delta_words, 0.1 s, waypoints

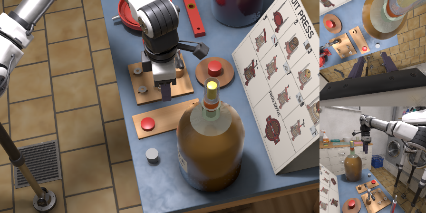R -54 984 719, 0 100 0, 9 0 -100, 52. Camera 1280, -6 83 56, 100 7 0

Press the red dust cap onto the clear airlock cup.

R left 35 down 118 away 36 tipaway 0 open 5
